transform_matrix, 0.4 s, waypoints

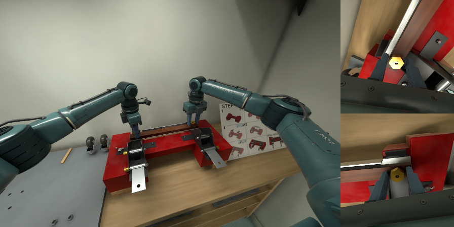R 565 -274 166, 0 1 -100, 14 -99 -1, 37. L 562 24 165, 0 0 -100, -96 -27 0, 37. Base. Head -15 31. Camera 116 -24 522, 83 -23 -52, -27 -96 0
right matrix: 0.991 0.136 0.003 0.565 0.136 -0.991 0.006 -0.274 0.003 -0.006 -1.000 0.166; gripper: 0.037
left matrix: 0.266 -0.964 0.001 0.562 -0.964 -0.266 0.002 0.024 -0.002 -0.001 -1.000 0.165; gripper: 0.037
base: 0.000 0.000 0.000
head: -0.269 0.541

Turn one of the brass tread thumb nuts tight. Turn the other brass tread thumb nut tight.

right matrix: 0.420 0.908 0.006 0.565 0.908 -0.420 0.005 -0.274 0.007 0.003 -1.000 0.166
left matrix: 0.954 -0.300 -0.001 0.562 -0.300 -0.954 0.004 0.025 -0.002 -0.003 -1.000 0.165
